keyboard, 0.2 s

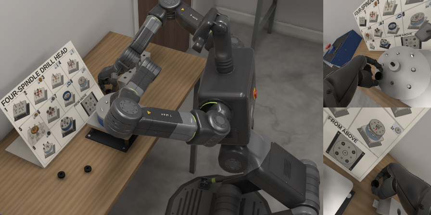R -232 1371 1568, 0 100 0, -92 0 39, 11, tips 15 29 124, 15 65 126, 6 45 63, -10 43 56, -22 41 51. L -153 1261 1309, 0 100 0, 96 0 29, 6, tips -2 -32 124, 31 -62 125, 7 -44 70, -10 -42 61, -22 -41 56. Camera 1391, 0 68 73, 100 0 0

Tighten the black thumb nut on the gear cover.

R> x11 L> z11 thumb 12 6 0 index -11 -5 0
